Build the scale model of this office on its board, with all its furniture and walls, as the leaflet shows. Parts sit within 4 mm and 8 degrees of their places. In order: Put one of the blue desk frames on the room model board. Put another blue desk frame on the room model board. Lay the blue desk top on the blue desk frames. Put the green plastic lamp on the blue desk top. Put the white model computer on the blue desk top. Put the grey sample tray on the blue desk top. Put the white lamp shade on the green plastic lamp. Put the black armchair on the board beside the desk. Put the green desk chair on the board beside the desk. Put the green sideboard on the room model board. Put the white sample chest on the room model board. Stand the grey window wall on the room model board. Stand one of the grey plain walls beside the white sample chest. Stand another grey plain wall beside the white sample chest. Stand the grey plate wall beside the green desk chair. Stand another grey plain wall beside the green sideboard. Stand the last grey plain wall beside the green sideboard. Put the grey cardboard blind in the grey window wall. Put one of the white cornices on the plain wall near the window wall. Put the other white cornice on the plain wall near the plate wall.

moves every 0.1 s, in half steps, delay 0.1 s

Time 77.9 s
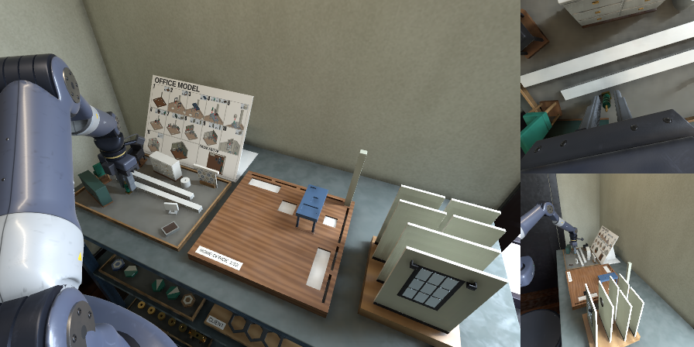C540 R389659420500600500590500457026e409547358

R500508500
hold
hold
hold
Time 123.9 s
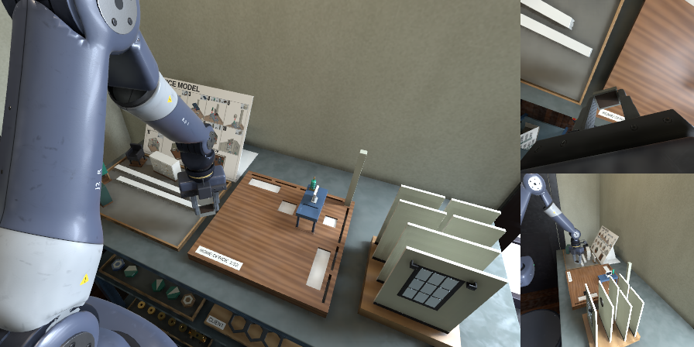C540 R466640380499600500597501523041e453512333

R583478496500532500500
R582478498500532500500
R582478498500532500500
R584482500500530498500
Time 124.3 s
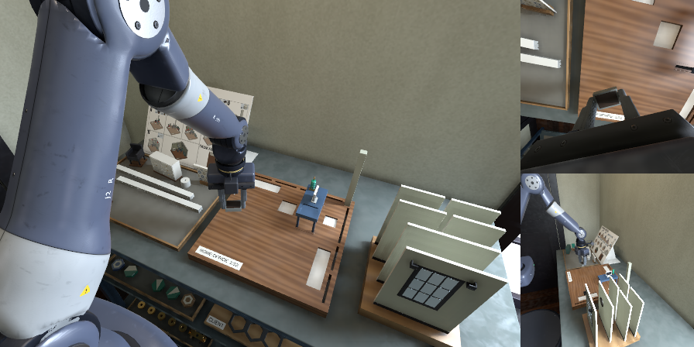C540 R485635380499600501600501499041e462512330

R584488502500528498500
R582494502500524500500
R580500502500520500500
R576500502500518498500
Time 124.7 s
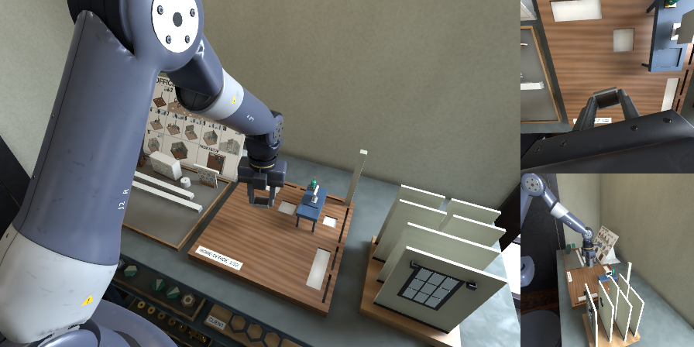C540 R503633380499600500598501479041e471516330

R570500501500518498500
R564498501500516500500
R558500500500514500500
R552502502500512500500
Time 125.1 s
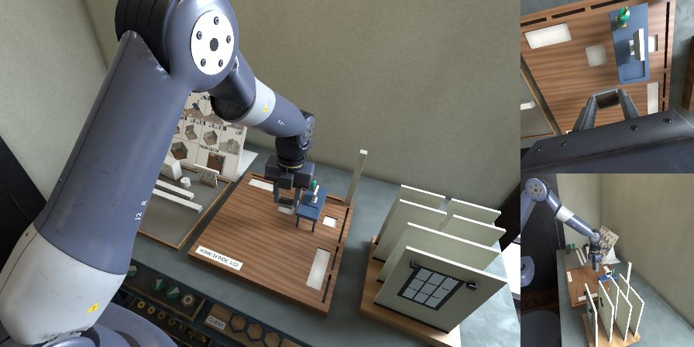C540 R518633380500600500594500466041e478521330

R546506503500508500500
R538510505500506498500
R532510504
R524510502
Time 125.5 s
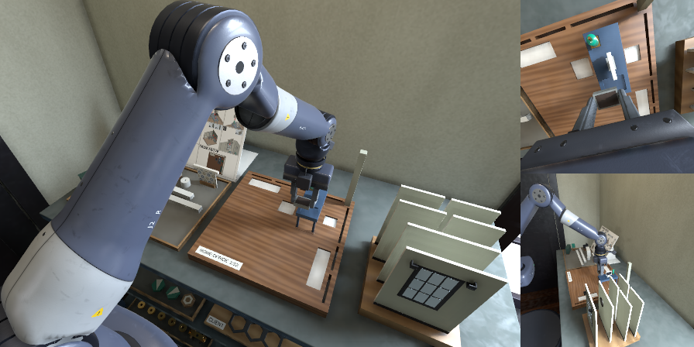C540 R528635381500600500592500460041e483526331

R518510499
R514506501
R508504501
R504502500
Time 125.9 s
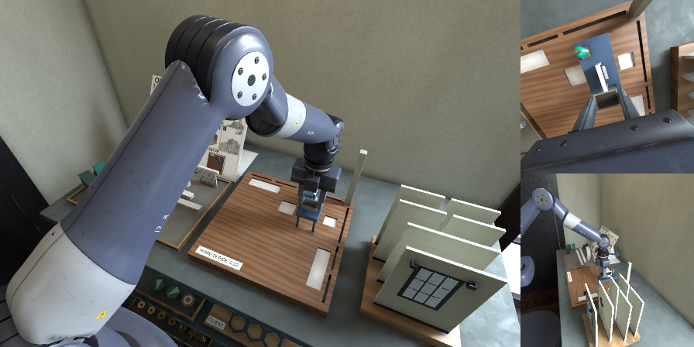C540 R532637382500600500592500460041e485529332

hold
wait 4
R496498498
hold
hold
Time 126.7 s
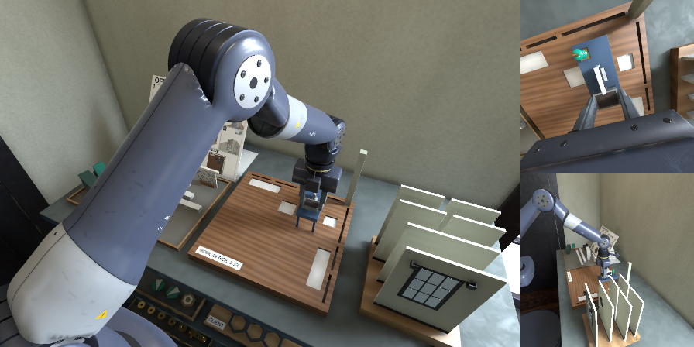C540 R532638382500600500592500460041e485529332

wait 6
R498502498
R496504496
R496506496
R496504498500502500500
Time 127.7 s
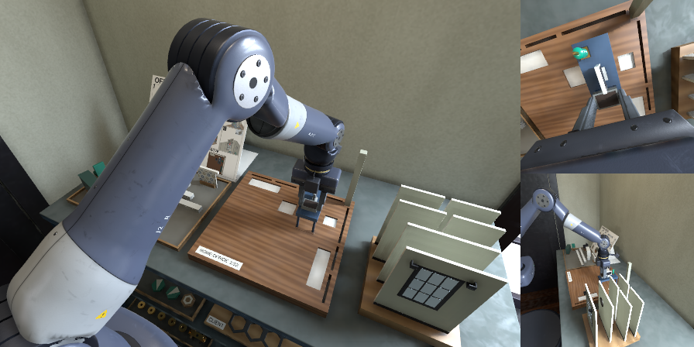C540 R532639382500600500592500460041e485529332

R496506498
R498504496
R498502496
hold
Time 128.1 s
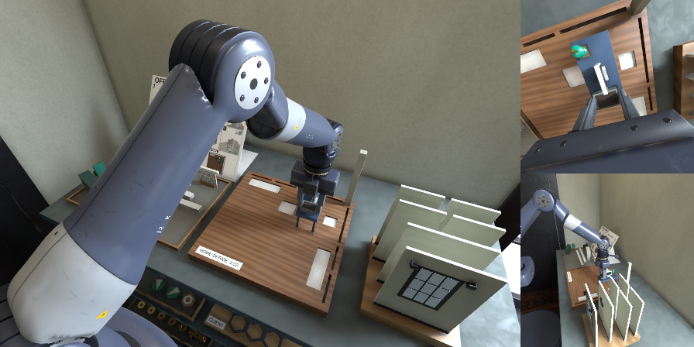C540 R531640381500600500592500460041e486529333

hold
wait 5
R500500500
hold
R500500500
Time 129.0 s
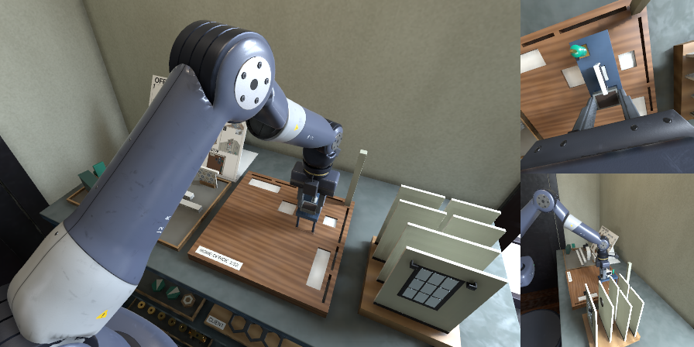C540 R531640382500600500592500460041e486530333

R500500498502500502500
R500500498
hold
hold
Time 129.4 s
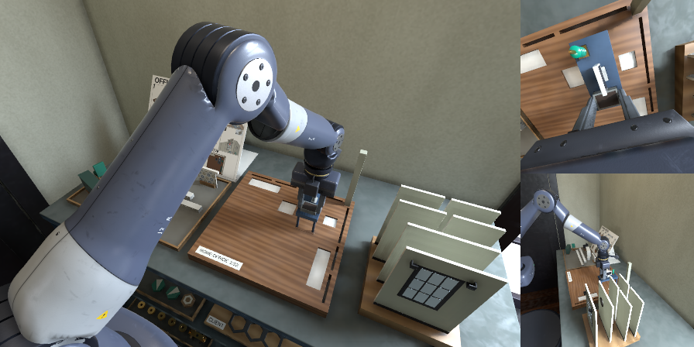C540 R532640382499600501592501460041e486530333

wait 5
R500500498500500498500
hold
R498500498
R498502498
hold
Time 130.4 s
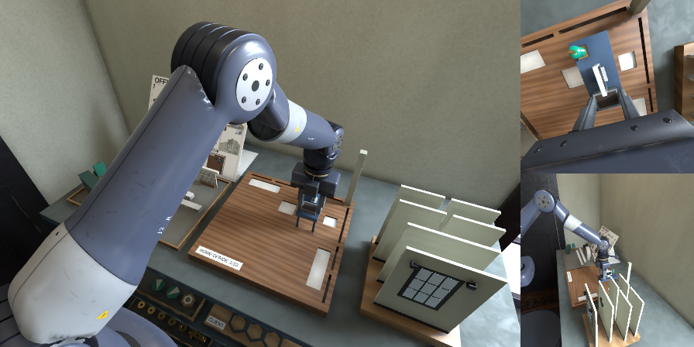C540 R532641382500600501592500460041e486530333

R498502500
R498502498
R498504498
hold
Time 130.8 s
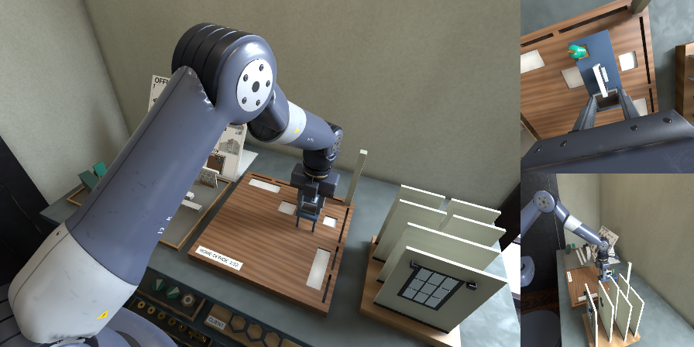C540 R531642382500600501592500460041e486530333

R500504498
R500506498
hold
R498508498
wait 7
R498504496500498500515
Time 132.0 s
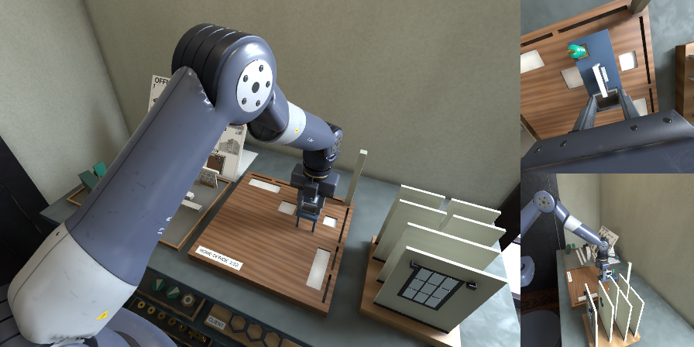C540 R531642382500600500592500460041e486530333

R498500496500498500511
R498500498500500500500
hold
hold
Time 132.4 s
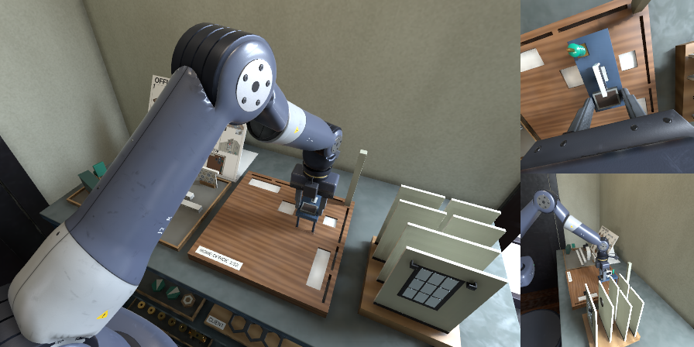C540 R531642381500600500592500460052e486530333

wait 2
R498484500
R496470504500498500500
R477468512500488500500
R456478519500478500500
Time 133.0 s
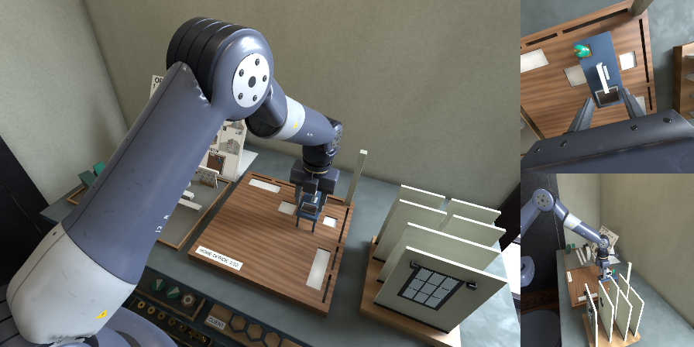C540 R529637383500600500593500464052e484528333

R442488528500472500500
R435494531500470500500
R428498531500468500500
R426498529500468500496
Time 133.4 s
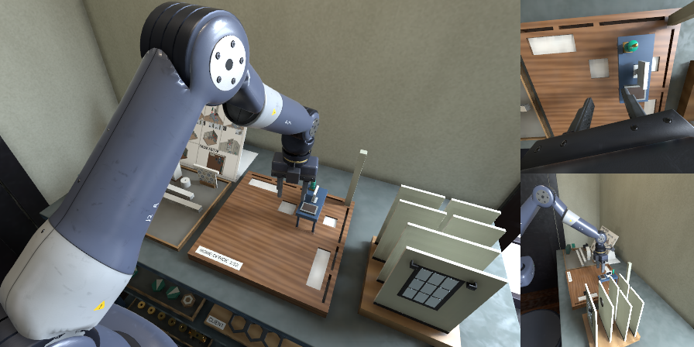C540 R515636390500600500599500486052e476525336

R428500529500468500500
R430500531500468500496
R428500529500468502500
R430500527500468502500
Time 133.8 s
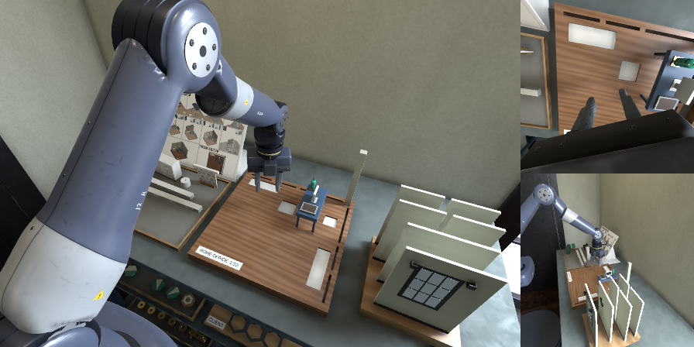C540 R499636397500600500599500510044e468523340

R428500529502466500500
R428498531502468500500
R428498531500468500500
R430500531500468500503
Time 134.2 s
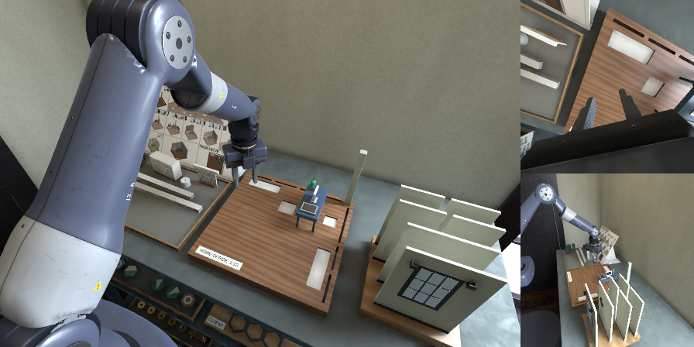C540 R483636404501600500594500535044e460523343

R432500529500468502500
R432500527500468502496
R430502527500468500500
R428502529500466500495
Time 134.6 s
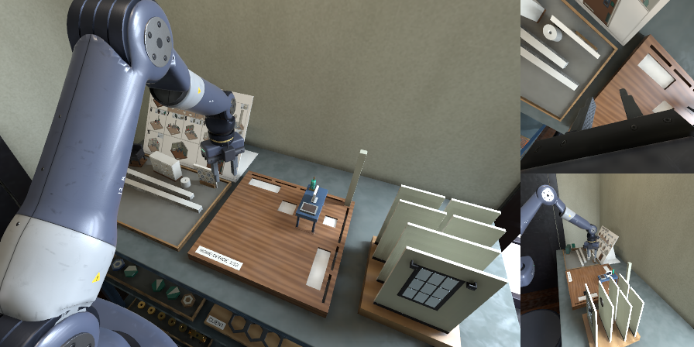C540 R466637412500600499580500560042e452525347

R428500529502466500500
R432500529502468502500
R433504531500468502500
R439510532500470500500
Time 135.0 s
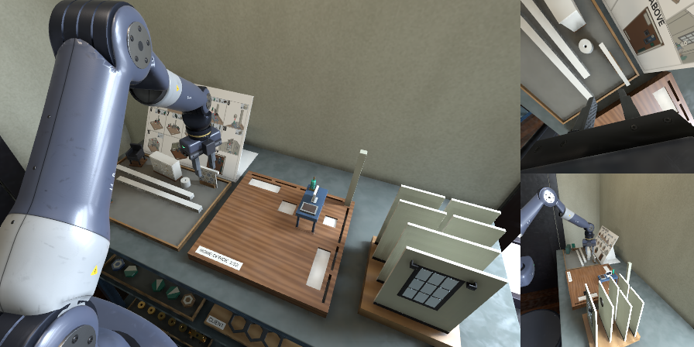C540 R453637418500600500565500576042e444528351

R444510530500470500500
R448508526500472500500
R450510522502474500500
R454512521502476502500
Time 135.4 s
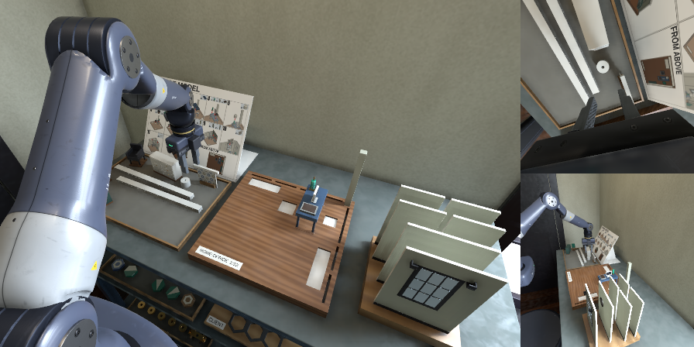C540 R439641426500600500545500590042e438533355

R460514521500478502500
R469518518500482500500
R481530509502490500500
R498540502
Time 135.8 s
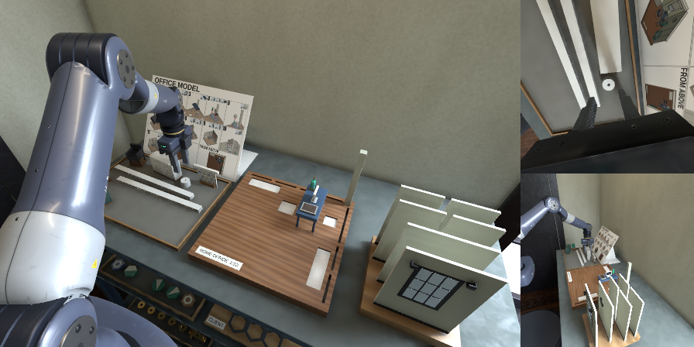C540 R433645429500600500535500594042e434539359

R502540498
R500536498500500500500
R500526500
R500522498
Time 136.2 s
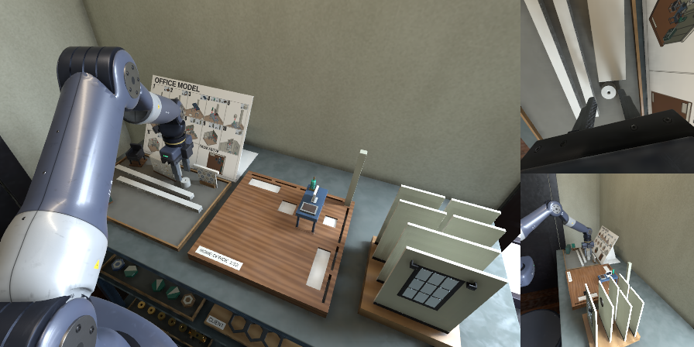C540 R434654429500600500534500594042e434544361

R500516498
R502512498
hold
hold
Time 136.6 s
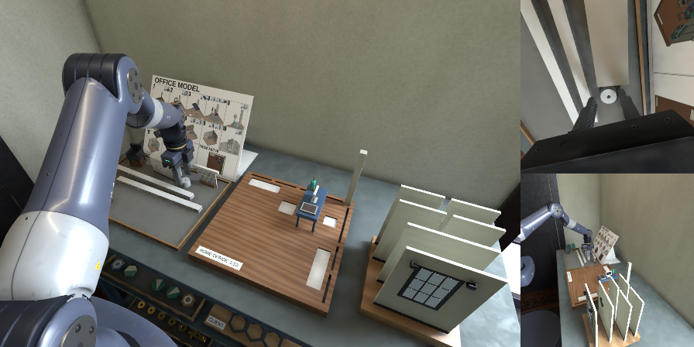C540 R434656429500600500535500594042e434546362

hold
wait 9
R502502498
R502506498
R502508500
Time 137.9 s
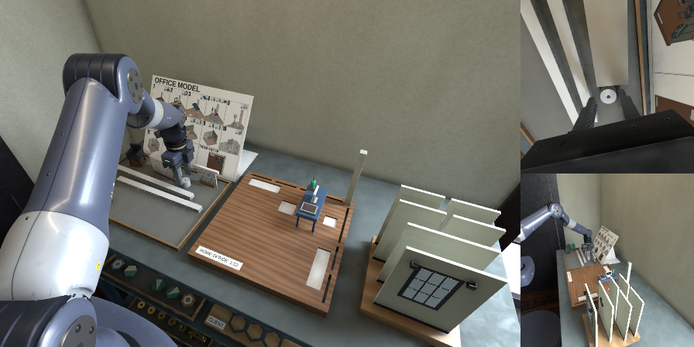C540 R434657429500600500535500594042e434547362

R502508500
R502508498
R502508498
R502508498
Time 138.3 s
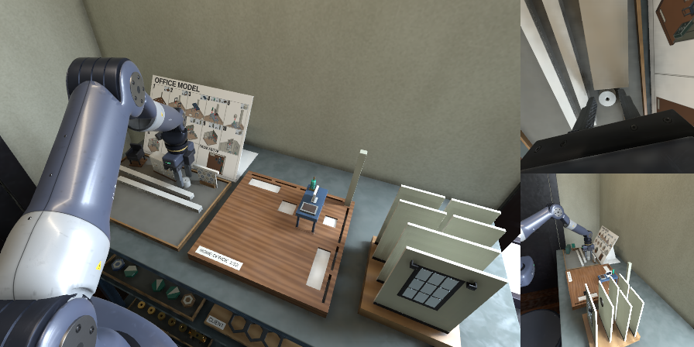C540 R434659430500600500535500594042e434549363

R502506498
R502504498
hold
R500500498
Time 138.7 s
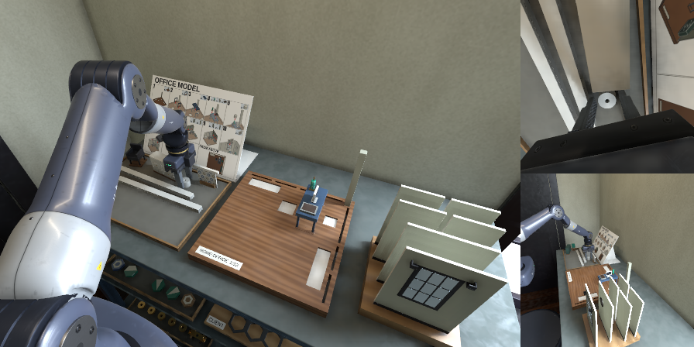C540 R434661430500600500535500594042e435550363

hold
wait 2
R500498498500500500497
hold
R502498498502500500497
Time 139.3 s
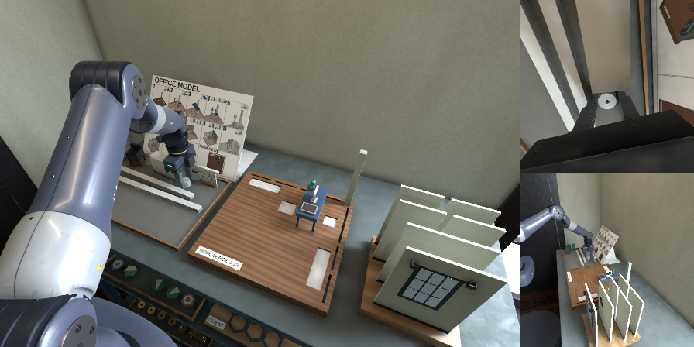C540 R434661430500600500535500594039e434550363

hold
R500496498500500500497
hold
R500498500500500500497
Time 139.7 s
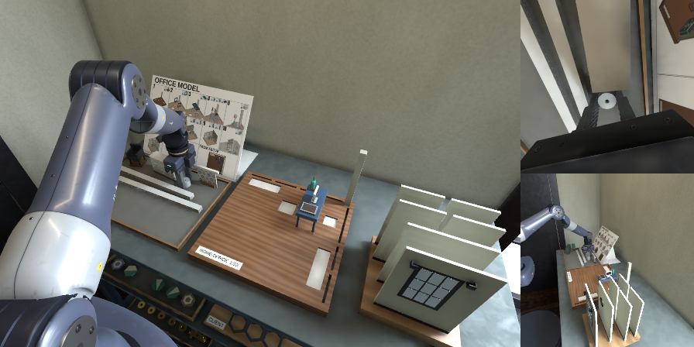C540 R434661430500600500535500594033e434549363

hold
R502498498500500500497
hold
R500498496500500500497
hold
